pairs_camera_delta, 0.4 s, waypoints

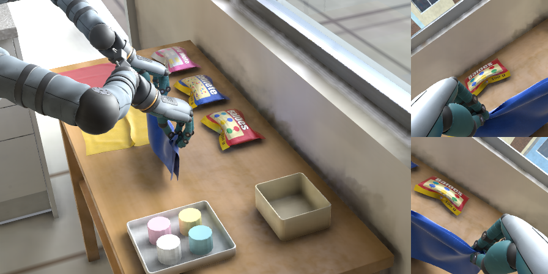R -67 1 1569, 6 79 61, 94 -25 23, 0, tips 16 39 125, 22 50 126, 5 48 125, -13 47 122, -28 49 109. L -121 -87 1711, 13 90 42, -94 25 -24, 0, tips 12 -45 123, 22 -46 124, 3 -49 125, -12 -47 122, -28 -49 110. Camera 940, -6 -85 -52

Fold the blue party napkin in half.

R: position x=+74 y=-13 z=-6 rotation rx=-0.3 ry=-0.6 rz=-0.8 grip=+1 thumb thumb_x=+3 thumb_y=+32 thumb_z=-16 index index_x=-3 index_y=-18 index_z=-8 middle middle_x=+0 middle_y=-7 middle_z=-4 ring ring_x=+0 ring_y=+1 ring_z=+0 little little_x=+0 little_y=+0 little_z=+0 | L: position x=+68 y=-11 z=-4 rotation rx=+0.0 ry=-0.6 rz=-0.5 grip=+1 thumb thumb_x=+6 thumb_y=-25 thumb_z=-13 index index_x=-3 index_y=+15 index_z=-7 middle middle_x=+2 middle_y=+8 middle_z=-4 ring ring_x=+0 ring_y=+0 ring_z=+0 little little_x=+0 little_y=-1 little_z=+0
